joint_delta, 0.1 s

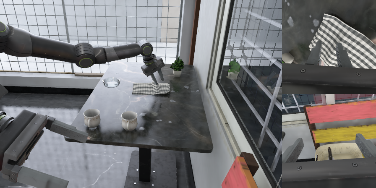R joints 30 29 140 17 -99 26, 547 -270 990, 93 0 -38, 0 -100 0, 110. L joints 55 39 33 24 -71 -81, 720 560 769, 37 19 -91, -80 -42 -42, 30. Torso joints 567. Camera 689 -575 1288, -5 88 -47, 100 6 1

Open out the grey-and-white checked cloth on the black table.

L490518514526470572500
